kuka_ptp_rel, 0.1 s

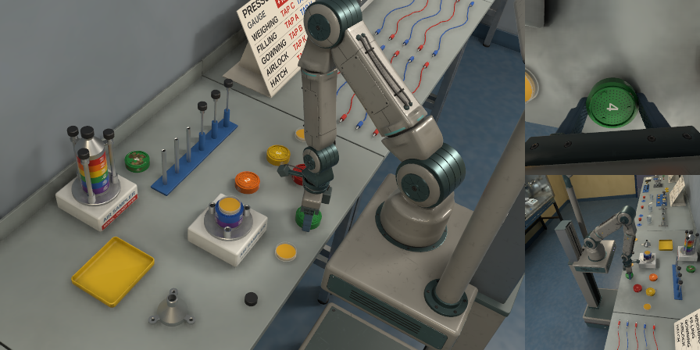R joints 12 49 4 145 11 -14 -40, 320 -38 14, 0 0 -100, 34 -94 0, 69. Torso joints 613. Base. Camera -51 996 1249, 32 -63 -71, -85 -52 8

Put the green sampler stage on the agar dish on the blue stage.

PTP_REL {A1 -0.01, A2 -0.32, A3 -0.05, A4 0.01, A5 0.00, A6 0.30, A7 -0.02}
GRIP(58.7)
